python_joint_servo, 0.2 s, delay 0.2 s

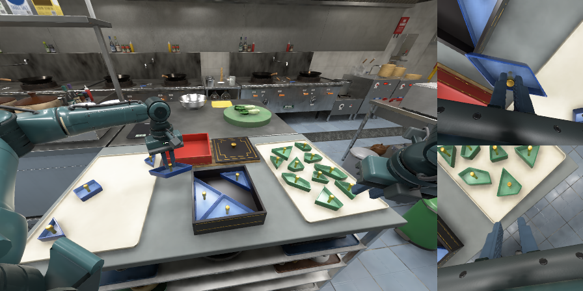R joints 108 55 -99 119 -100 79 -115, 477 -212 1018, 42 0 -91, 0 -100 0, 25. L joints 105 66 -106 101 96 -87 -97, 449 351 954, 0 -1 -100, -76 65 0, 12. Torso joints 370. Base. Head 21 33. Camera 112 32 1318, 78 30 -55, 36 -93 0
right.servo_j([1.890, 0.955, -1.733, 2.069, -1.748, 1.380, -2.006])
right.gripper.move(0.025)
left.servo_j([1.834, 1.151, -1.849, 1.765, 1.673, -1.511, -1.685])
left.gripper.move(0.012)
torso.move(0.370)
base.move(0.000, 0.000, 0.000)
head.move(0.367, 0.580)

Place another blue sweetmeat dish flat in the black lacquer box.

right.servo_j([1.890, 0.956, -1.732, 2.068, -1.747, 1.380, -2.007])
left.servo_j([1.797, 0.808, -1.839, 1.602, 1.729, -1.454, -1.814])
left.gripper.move(0.000)
